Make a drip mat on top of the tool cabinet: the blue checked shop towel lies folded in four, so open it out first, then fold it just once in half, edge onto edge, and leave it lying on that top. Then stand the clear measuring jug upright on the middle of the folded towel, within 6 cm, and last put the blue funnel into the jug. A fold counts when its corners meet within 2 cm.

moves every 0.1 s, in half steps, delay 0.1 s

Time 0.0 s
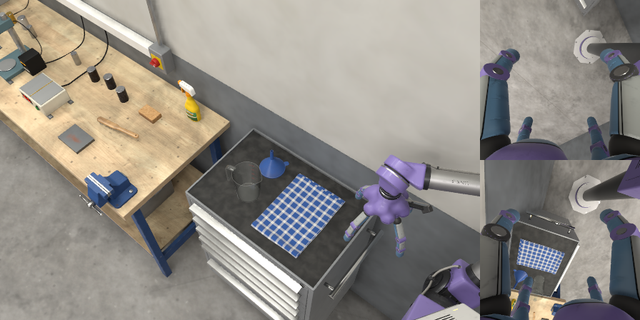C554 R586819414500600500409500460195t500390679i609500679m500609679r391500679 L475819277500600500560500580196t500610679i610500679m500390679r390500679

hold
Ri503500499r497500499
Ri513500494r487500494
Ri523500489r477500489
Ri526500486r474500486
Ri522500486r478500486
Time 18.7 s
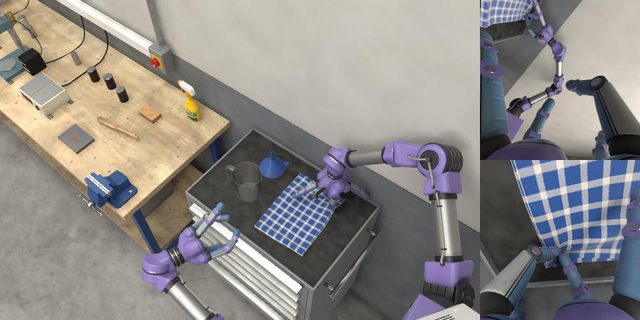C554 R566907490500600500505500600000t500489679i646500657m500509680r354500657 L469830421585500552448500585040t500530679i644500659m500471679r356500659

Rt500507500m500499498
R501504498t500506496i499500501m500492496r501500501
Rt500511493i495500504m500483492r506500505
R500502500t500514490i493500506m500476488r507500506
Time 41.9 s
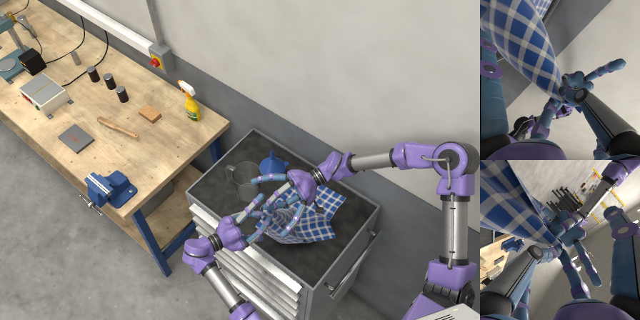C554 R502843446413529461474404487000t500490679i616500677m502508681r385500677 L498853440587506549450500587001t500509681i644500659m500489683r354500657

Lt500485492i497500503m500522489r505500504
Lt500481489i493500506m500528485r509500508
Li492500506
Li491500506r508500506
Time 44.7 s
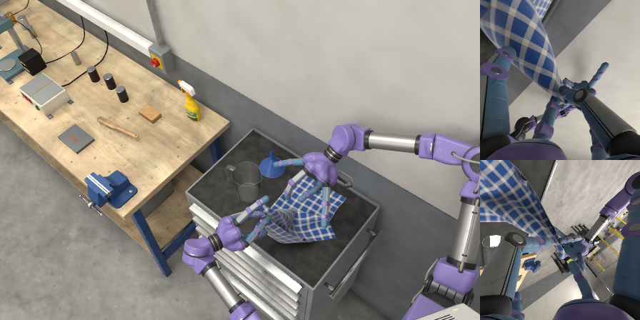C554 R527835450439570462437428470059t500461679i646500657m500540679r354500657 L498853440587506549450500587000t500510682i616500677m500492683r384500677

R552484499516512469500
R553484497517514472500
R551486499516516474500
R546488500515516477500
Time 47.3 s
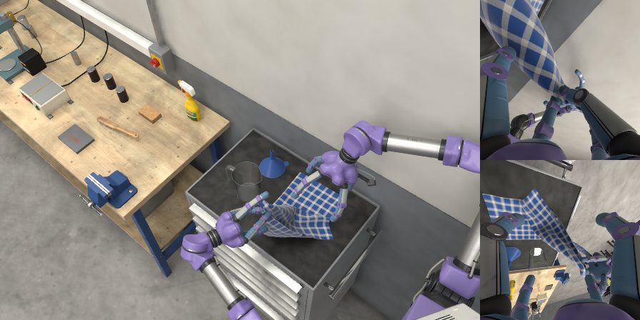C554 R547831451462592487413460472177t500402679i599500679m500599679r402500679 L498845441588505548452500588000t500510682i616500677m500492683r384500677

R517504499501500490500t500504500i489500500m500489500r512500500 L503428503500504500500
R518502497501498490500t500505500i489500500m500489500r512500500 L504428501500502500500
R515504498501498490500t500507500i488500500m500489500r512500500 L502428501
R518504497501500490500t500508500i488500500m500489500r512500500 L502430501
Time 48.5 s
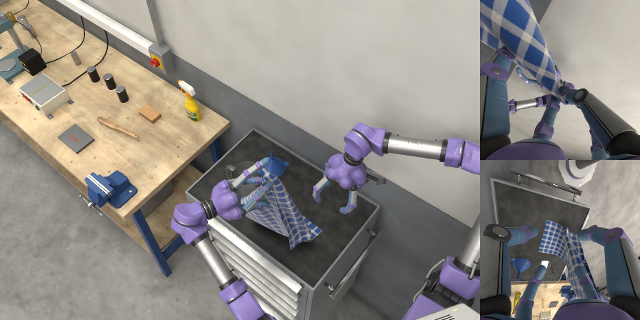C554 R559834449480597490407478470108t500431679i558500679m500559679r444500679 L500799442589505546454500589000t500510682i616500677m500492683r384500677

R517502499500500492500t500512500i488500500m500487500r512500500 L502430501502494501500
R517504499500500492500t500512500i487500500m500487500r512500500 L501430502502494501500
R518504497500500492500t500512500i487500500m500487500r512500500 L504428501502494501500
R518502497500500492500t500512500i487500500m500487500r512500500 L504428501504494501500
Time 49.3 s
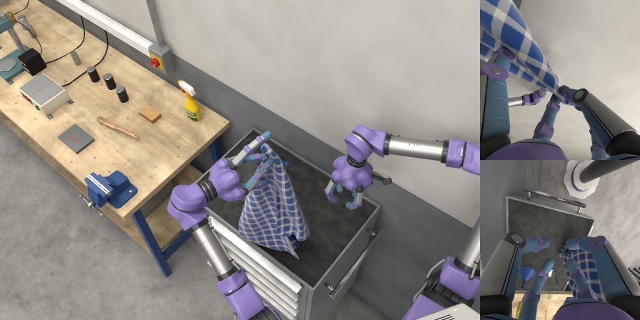C554 R566835448491599491405488470053t500460679i533500679m500533680r468500679 L501771442585505553447497585000t500510682i616500677m500492683r384500677

R511502497500500494500t500504500i499500500m500498500r501500500 L501456502504492501500
R506502500t500503498i496500498m500495498r504500498 L499474502
Rt500509497i491500496m500490496r509500496
Rt500501500i499500500m500499500r501500500
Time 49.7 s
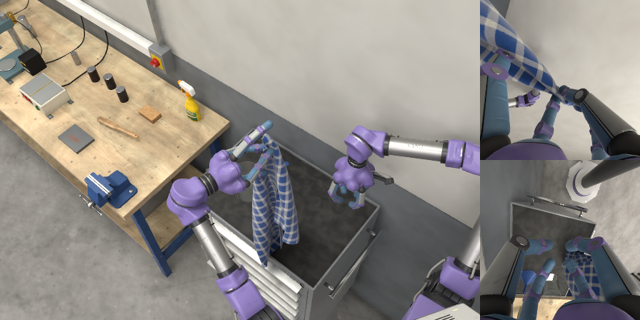C554 R569836448495599491405493470040t500468678i528500678m500528678r472500678 L502759443582504557443494582000t500510682i616500677m500492683r384500677

Rt500503499i495500498m500496498r505500498
Rt500497502i504500502m500504502r496500502
Ri506500502m500506502r494500502
Rt500498502i506500503
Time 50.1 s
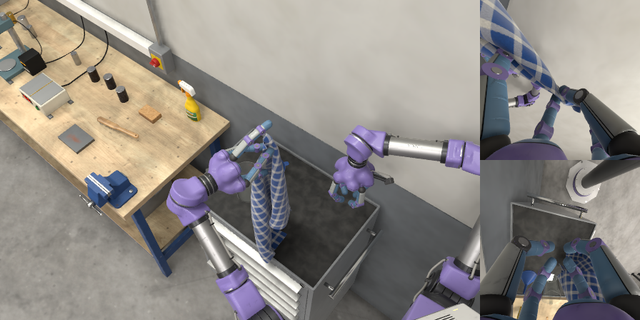C554 R569836448495599491405493470031t500472677i524500676m500523676r477500676 L501759443582504558443494582000t500510682i616500677m500492683r384500677

Rr496500502
hold
hold
hold
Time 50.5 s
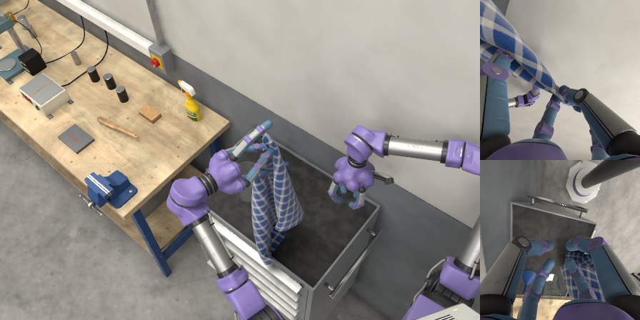C554 R569836448495599491405493470040t500470679i529500679m500529679r470500679 L501759443582504558443494582000t500510682i616500677m500492683r384500677

hold
hold
hold
hold
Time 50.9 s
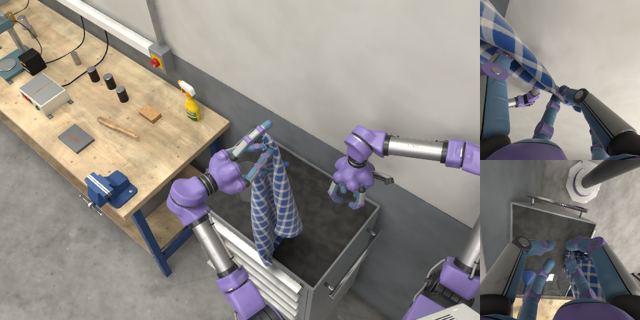C554 R569836448495599491405493470040t500470679i530500679m500529679r470500679 L501759443582504558443494582000t500510682i616500677m500492683r384500677

hold
hold
hold
hold
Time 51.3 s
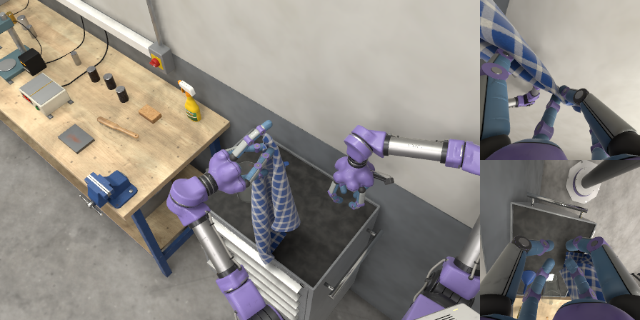C554 R569836448495599491405493470040t500470679i530500679m500529679r470500679 L501759443582504558443494582000t500510682i616500677m500492683r384500677

hold
hold
hold
hold
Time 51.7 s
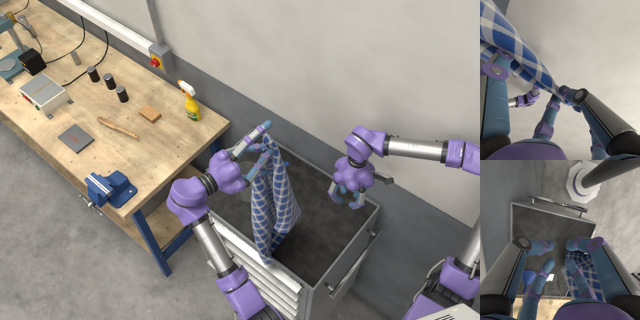C554 R569836448495599491405493470040t500470679i530500679m500529679r470500679 L501759443582504558443494582000t500510682i616500677m500492683r384500677

hold
hold
hold
hold
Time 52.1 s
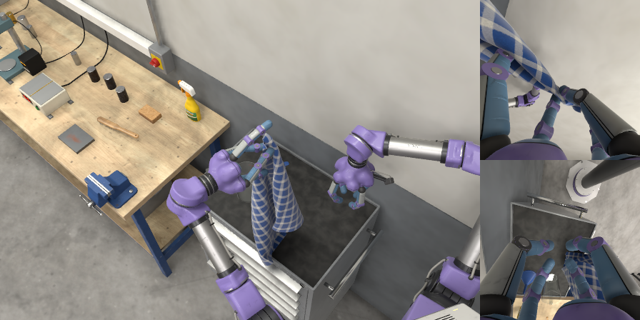C554 R569836448495599491405493470040t500470679i530500679m500529679r470500679 L501759443582504558443494582000t500510682i616500677m500492683r384500677

hold
hold
hold
hold
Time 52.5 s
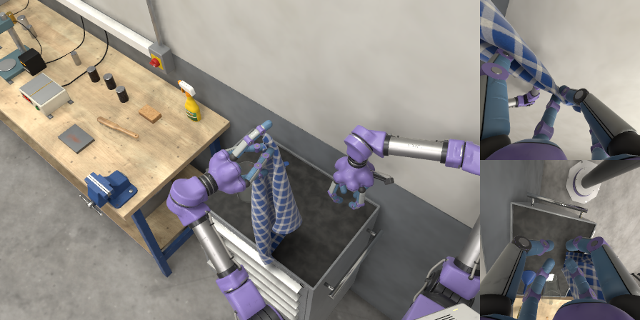C554 R569836448495599491405493470040t500470679i530500679m500529679r470500679 L501759443582504558443494582000t500510682i616500677m500492683r384500677

hold
hold
hold
hold
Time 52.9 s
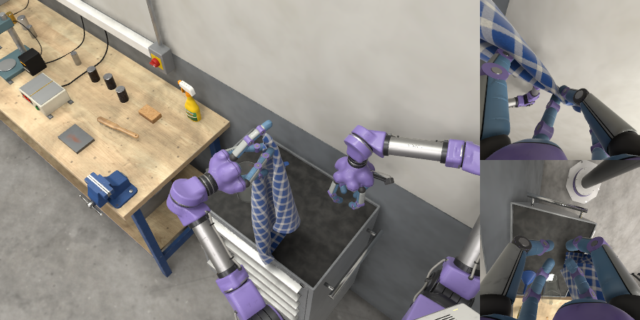C554 R569836448495599491405493470040t500470679i530500679m500529679r470500679 L501759443582504558443494582000t500510682i616500677m500492683r384500677

hold
hold
hold
hold
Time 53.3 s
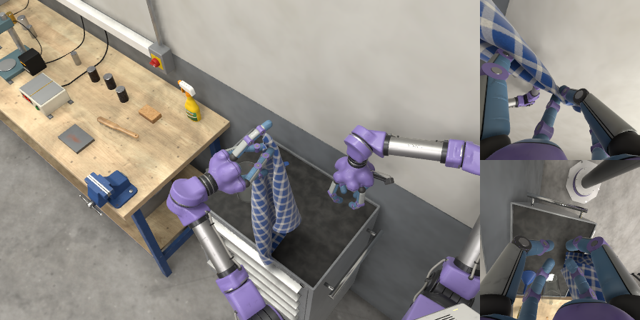C554 R569836448495599491405493470040t500470679i530500679m500529679r470500679 L501759443582504558443494582000t500510682i616500677m500492683r384500677

hold
hold
hold
hold
hold
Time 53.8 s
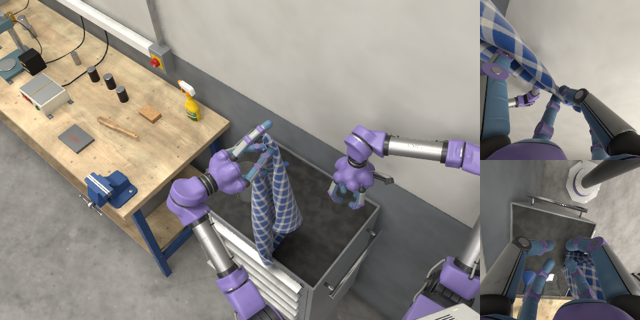C554 R569836448495599491405493470040t500470679i530500679m500529679r470500679 L501759443582504558443494582000t500510682i616500677m500492683r384500677

hold
hold
hold
hold
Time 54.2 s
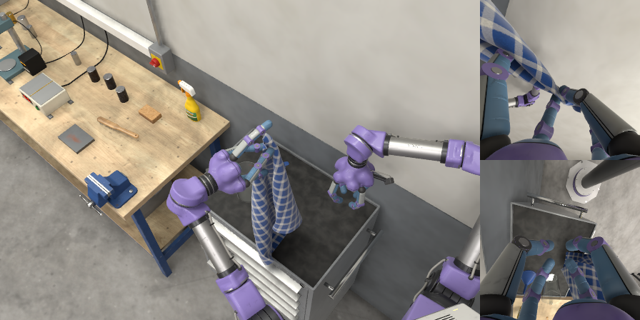C554 R569836448495599491405493470040t500470679i530500679m500529679r470500679 L501759443582504558443494582000t500510682i616500677m500492683r384500677

hold
hold
hold
hold
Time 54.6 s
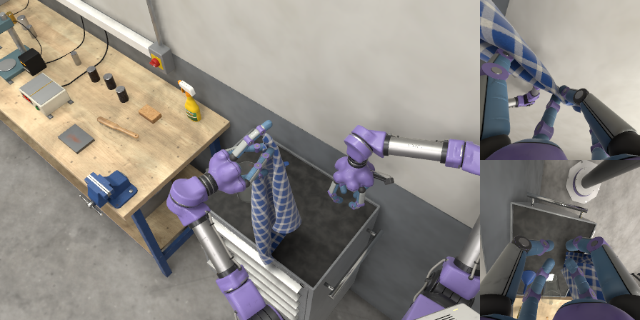C554 R569836448495599491405493470040t500470679i530500679m500529679r470500679 L501759443582504558443494582000t500510682i616500677m500492683r384500677

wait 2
R498504499496506499500t500495500i505500500m500505500r495500500
R494510500492512498500
R491516501489520496500
R489520501486526498500
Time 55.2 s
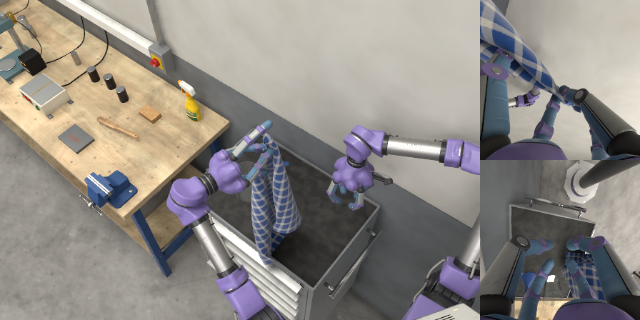C554 R569837448496599488404493474046t500466679i533500679m500532679r467500679 L501759443582504558443494582000t500510682i616500677m500492683r384500677

R489520501484528497500
R489522501483528495500
R487522502483528495500
R487522500483528495500
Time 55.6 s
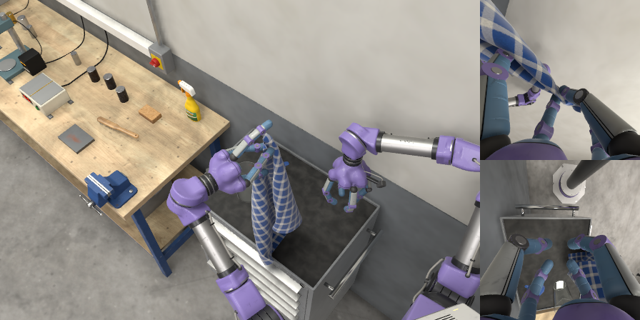C554 R567841448496597478400494494049t500465679i534500679m500534679r465500679 L501759443582504558443494582000t500510682i616500677m500492683r384500677

R489520501483530493500
R489522501483528493500
R487522500485526493500
R489522501485526493500
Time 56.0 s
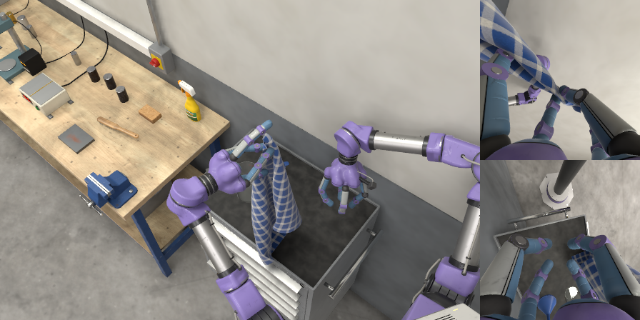C554 R564845448495594467401500516049t500465679i534500679m500534679r465500679 L501759443582504558443494582000t500510682i616500677m500492683r384500677

R489520501485526493500
R489522501486526491500
R487522500486526491500
R487522500486526491500
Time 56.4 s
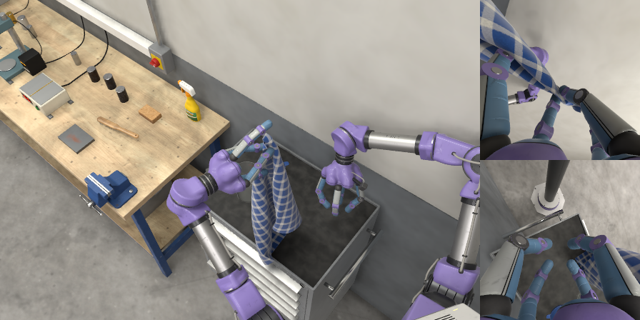C554 R562850448493590458406508534049t500465679i534500679m500534679r465500679 L501759443582504558443494582000t500510682i616500677m500492683r384500677

R489522501486526491500
R489522501486526491500
R489522501486526491500
R489522501486524490500
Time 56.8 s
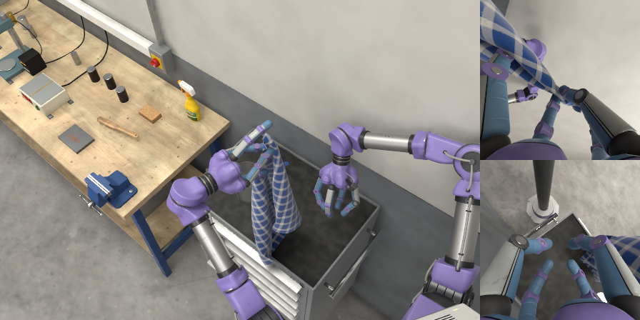C554 R559854447490586450415519550049t500465679i534500679m500534679r465500679 L501759443582504558443494582000t500510682i616500677m500492683r384500677

R487522500488522492500
R487522500488522492500
R489522501488522492500
R489522501486522491500
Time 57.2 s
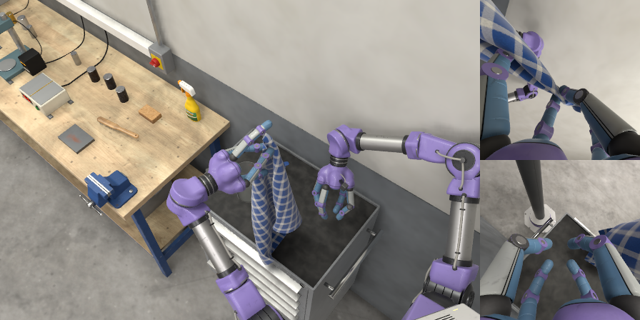C554 R556859447487582444427530561049t500465679i534500679m500534679r465500679 L501759443582504558443494582000t500510682i616500677m500492683r384500677

R489522501486522491500
R490522499488520492500
R494512500493512496500
R498504499
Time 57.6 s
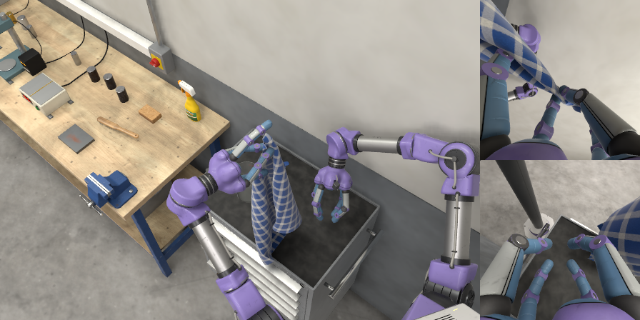C554 R554863447483577439438540568049t500465679i534500679m500534679r465500679 L501759443582504558443494582000t500510682i616500677m500492683r384500677

hold
R500500500
R498502499501502498500
R496508501495508496500
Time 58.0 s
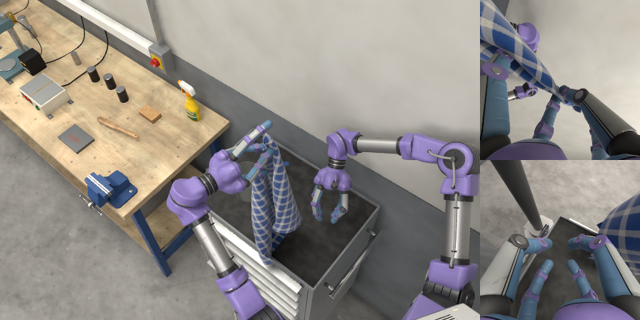C554 R554864447482576438441542569049t500465679i534500679m500534679r465500679 L501759443582504558443494582000t500510682i616500677m500492683r384500677

R492516500489514495500
R489522501487518494500
R487524500487516494500
R489522501489514496500
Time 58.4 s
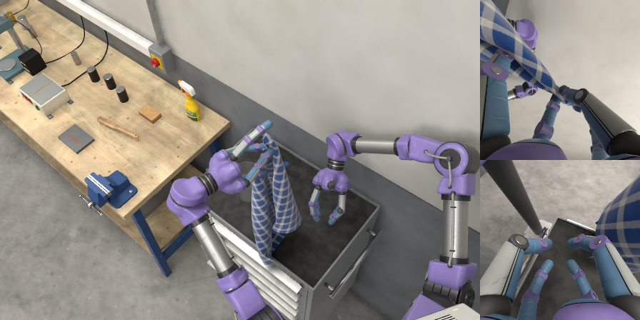C554 R552867447479573435449548571049t500465679i534500679m500534679r465500679 L501759443582504558443494582000t500510682i616500677m500492683r384500677

R489522501490514497500
R490522499492512500500
R490522499491510501500
R490522499493506504500
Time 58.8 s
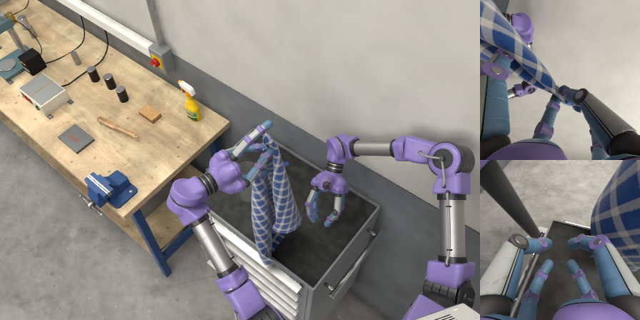C554 R549871447474569432457555572049t500465679i534500679m500534679r465500679 L501759443582504558443494582000t500510682i616500677m500492683r384500677

R489522501494504506500
R487522500495502511500
R487522500493500515500
R487524500492498519500
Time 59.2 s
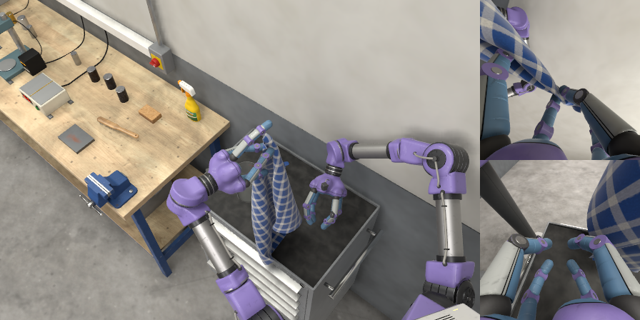C554 R547876447469563429456557570049t500465679i534500679m500534679r465500679 L501759443582504558443494582000t500510682i616500677m500492683r384500677

R485526500490500524500
R479532502487504528500
R475534505483510528500
R475532507479516527500 L500500500
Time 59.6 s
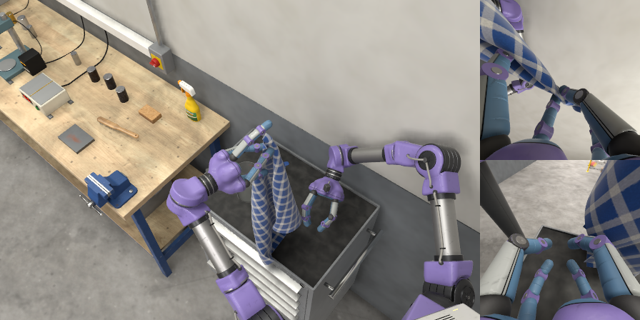C554 R544880447461554425448554566049t500465679i534500679m500534679r465500679 L501759443582504558443494582000t500510682i616500677m500492683r384500677

R479526506478522525500
R484520504477524520500
R487516502476526518500
R500502500500500500500
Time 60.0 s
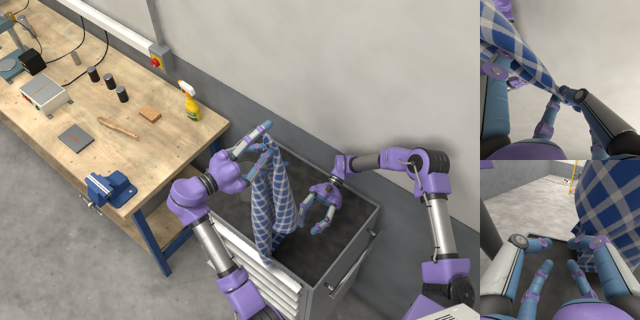C554 R538885448443533424446554564049t500465679i534500679m500534679r465500679 L502759443582504558443494582000t500510682i616500677m500492683r384500677

hold
hold
hold
hold
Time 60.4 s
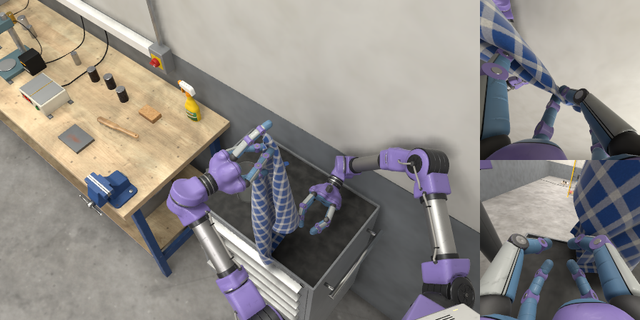C554 R538886448443533424446554564049t500465679i534500679m500534679r465500679 L501759443582504558443494582000t500510682i616500677m500492683r384500677

hold
hold
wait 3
Ri501500500m500501500r499500500
R497498503507496498500t500497500i503500500m500503500r497500500 L491496503500496500500
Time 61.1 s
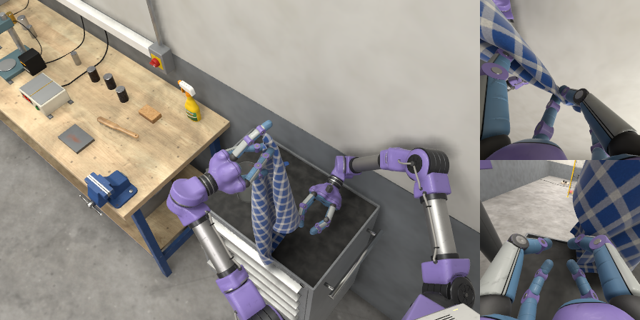C554 R538886448443533424446554564049t500465679i534500679m500534679r465500679 L501759443582504558443494582000t500510682i616500677m500492683r384500677

R492496506514494496500 L482494505500492500500
R486496506518494495500m500503500 L475492505501490502500
R481498507518494495500 L475492505501490502500
R480496511518496495500 L477490506502490501500
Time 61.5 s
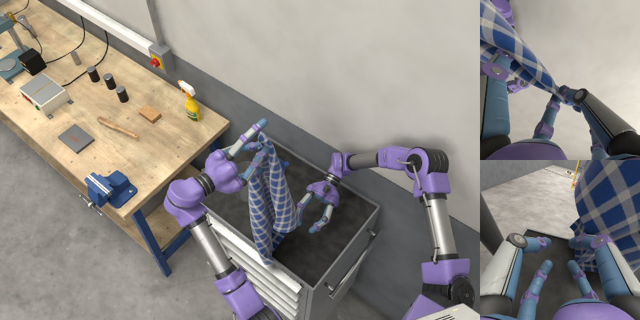C554 R536885449447542426445549567055t500462679i537500679m500537679r463500679 L497758444578505562439493579000t500510682i616500677m500492683r384500677

R478496512516500496500 L477492508500490500500
R478496510511504497500 L477492508500490500500
R480498511507508498500 L477490508500490500500
R479498513502514501500 L475492507500490500500
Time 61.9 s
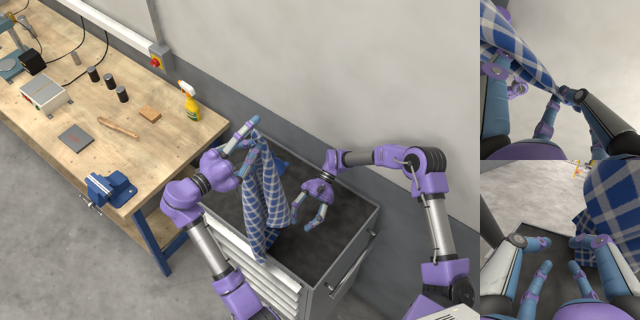C554 R531885451448550431446544572056t500462679i537500679m500538679r462500679 L493756445574505567433492574000t500510682i616500677m500492683r384500677

R479498513497516503500 L475492505502490501500
R482498511494518505500 L479492506502490501500
R482500511493518504500 L477494508500490500500
R483500509491518503500 L477490508500490500500
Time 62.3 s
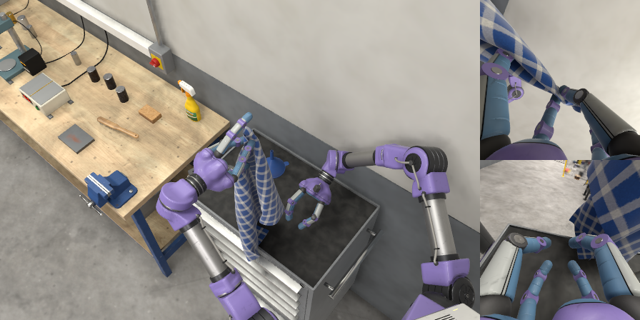C554 R527885454439548436454545577056t500462679i537500679m500538679r462500679 L487755447569504572428492569000t500510682i616500677m500492683r384500677

R484500510489518503500 L477490508502490501500
R485500508489518503500 L475492507502490501500
R487500509487518502500 L477492506502490501500
R488500507487518502500 L477490506502490501500
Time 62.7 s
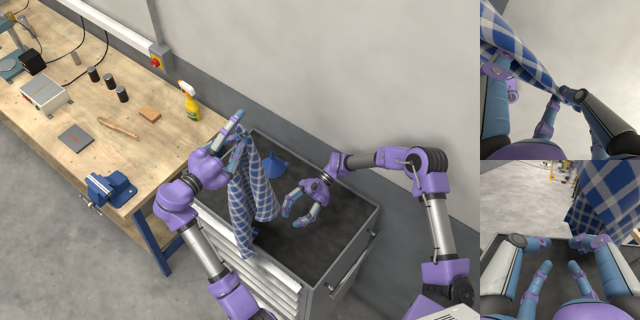C554 R523884456431541441463550578056t500462679i537500679m500538679r462500679 L482753448564504577424491564000t500510682i616500677m500492683r384500677

R488500507486518504500 L479492506500490500500
R488500507486516504500 L486494504
R489500507487516502500
R489500507487516502500
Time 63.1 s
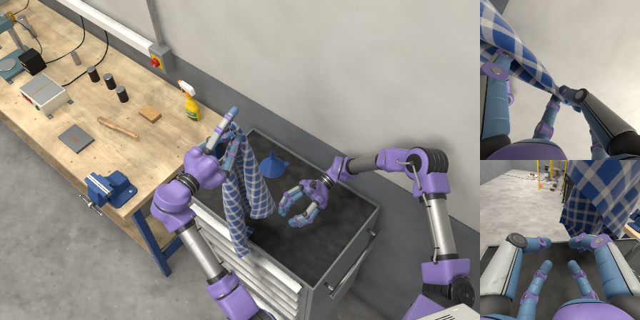C554 R520884458423534446472558577056t500462679i537500679m500538679r462500679 L479752449560504580421491560000t500510682i616500677m500492683r384500677

R490500505486516504500
R490500505484514504500
R490500505485514502500
R493500504487514502500
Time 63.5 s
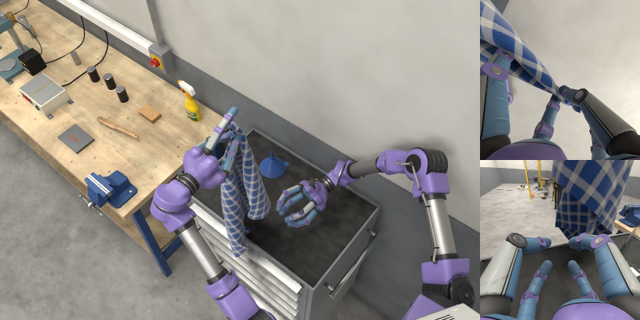C554 R517884459417527451479566572056t500462679i537500679m500538679r462500679 L479752449560504580421491560000t500510682i616500677m500492683r384500677

R495500503489512503500
hold
hold
hold
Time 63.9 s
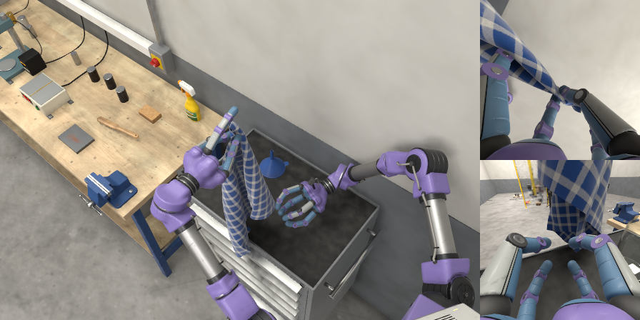C554 R516884460414523455483570569056t500462679i537500679m500538679r462500679 L479752449560504580421491560000t500510682i616500677m500492683r384500677

hold
hold
hold
hold
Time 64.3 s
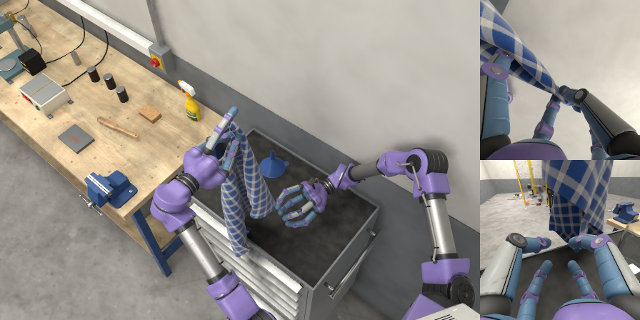C554 R516884460414523455483570569056t500462679i537500679m500538679r462500679 L479752449560504580421491560000t500510682i616500677m500492683r384500677

hold
hold
hold
hold
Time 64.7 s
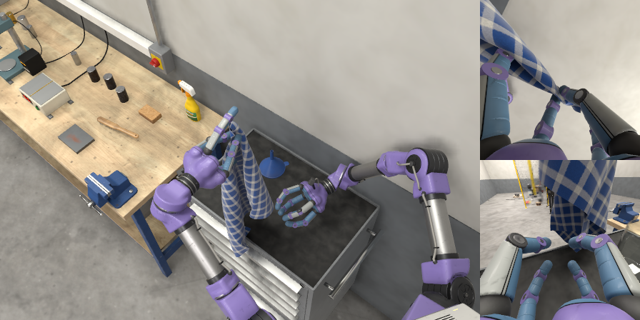C554 R516884460414523455483570570056t500462679i537500679m500538679r462500679 L479752449560504580421491560000t500510682i616500677m500492683r384500677

hold
hold
hold
hold
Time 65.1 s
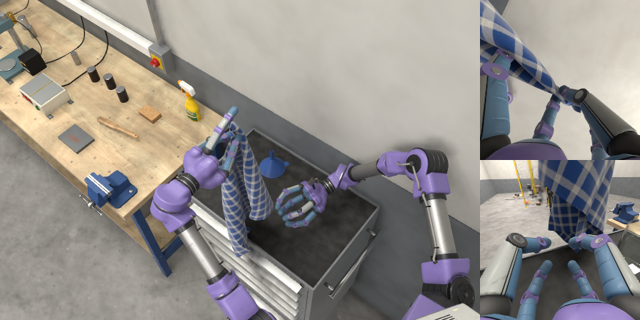C554 R516884460414523455483570570056t500462679i537500679m500538679r462500679 L479752449560504580421491560000t500510682i616500677m500492683r384500677

hold
hold
hold
hold
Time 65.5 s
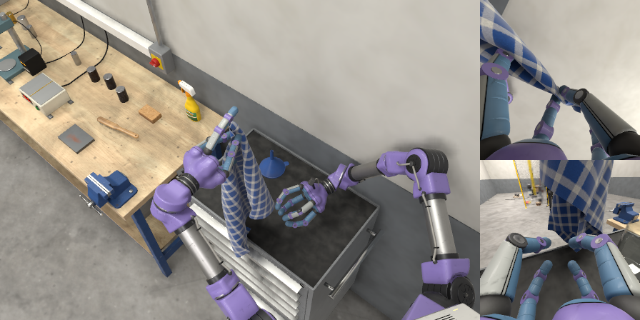C554 R516884460414523455483570570056t500462679i537500679m500538679r462500679 L479752449560504580421491560000t500510682i616500677m500492683r384500677

hold
hold
hold
hold
